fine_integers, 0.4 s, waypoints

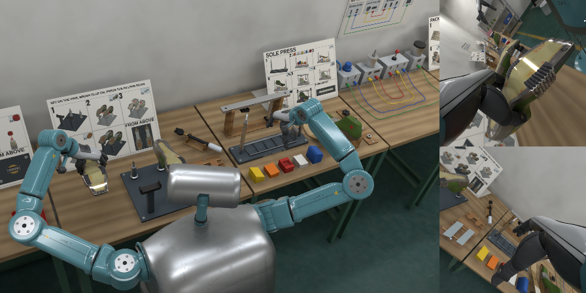R 367 -432 310, 0 0 -100, 100 0 0, 96, tips 15 -12 123, 21 106 124, 4 106 125. L 544 216 208, 15 0 -99, 0 100 0, 51, tips 15 -13 124, 22 -79 125, 4 -80 125. Base. Camera -572 400 1433, 60 -38 -70, -45 -89 9
36693,-43240,31034,-22212,-22202,13,9600,1503,-1191,12311,2122,10561,12426,404,10618,12531,54374,21566,20829,32,29891,17,5130,1484,-1348,12444,2150,-7912,12519,403,-8046,12514,0,0,0

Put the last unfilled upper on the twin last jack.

36662,-43262,31035,-22213,-22203,9,9600,1501,-1190,12311,2123,10560,12426,403,10617,12532,54342,5681,20506,-192,29184,-6,3659,1793,-4350,11744,2004,-5897,12132,417,-6984,12271,-1,0,0
